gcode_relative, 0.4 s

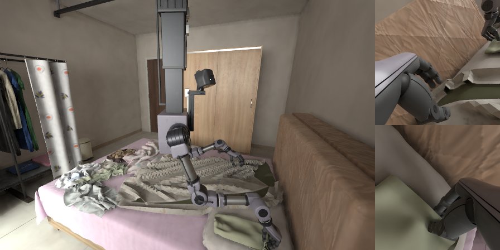R 538 -327 561, -20 4 -98, 96 -17 -20, 5, tips 14 32 125, 21 53 126, 5 52 127, -11 52 122, -29 50 109. L 497 188 723, 30 -31 -90, -63 64 -43, 46, tips 14 -16 124, 23 -77 125, 5 -77 125, -13 -77 122, -34 -78 110. Base. Camera 132 -1010 1380, -5 97 -25, 100 5 1

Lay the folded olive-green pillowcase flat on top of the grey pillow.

T1 G91 G1 X-4.0 Y-0.3 Z11.6 A-0.1 B-1.1 C0.0 S0.0
T1 M100 (thumb) 4.8 34.7 -16.1
T1 M100 (index) -1.5 -16.4 -7.2
T1 M100 (middle) 0.0 -6.1 -4.6
T1 M100 (ring) 1.1 -1.6 0.0
T2 G91 G1 X0.0 Y0.0 Z0.0 A0.0 B0.0 C0.0 S46.1
